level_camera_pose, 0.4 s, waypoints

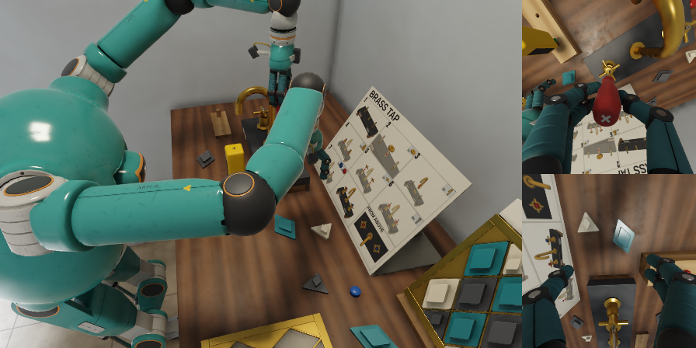R 86 541 610, 0 100 0, -97 0 -22, 104, tips 0 -61 146, 12 60 147, -12 60 147. L 45 411 773, 0 100 0, 34 0 94, 17, tips 0 17 145, 12 -18 146, -12 -15 145. Base. Camera 692, -1 65 76, 100 2 0
R522635403500600500403500478104t500500500i500500500m500500500 L511603443500600500534500594017t500500500i500500500m500500500 B500500500

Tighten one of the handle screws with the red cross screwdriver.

R521635403m500500499 L511604443500600500534500594002t500475488i500525489m500516494
